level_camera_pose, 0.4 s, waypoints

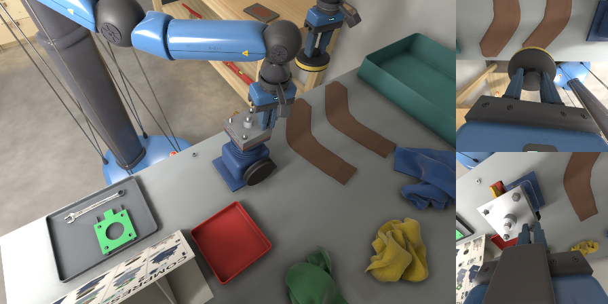R 98 506 441, 0 100 0, 95 0 31, 12. L 267 482 715, 0 100 0, -93 0 -37, 36. Base. Camera 1589, 0 82 57, 100 0 0
R525626360500600500595500531012 L567620429500600500407500463036 B500500500

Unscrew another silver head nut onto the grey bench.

R525626360500600500555500583000 L567620429500600500407500463000
